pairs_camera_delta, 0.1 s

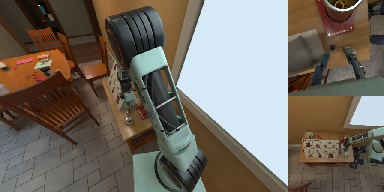R -107 83 740, 1 67 74, 47 65 -59, 57. Base. Head -8 48. Camera 699, 0 -67 -74

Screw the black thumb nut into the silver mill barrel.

position x=+0 y=+13 z=+16 rotation rx=+0.3 ry=-0.1 rz=+0.2
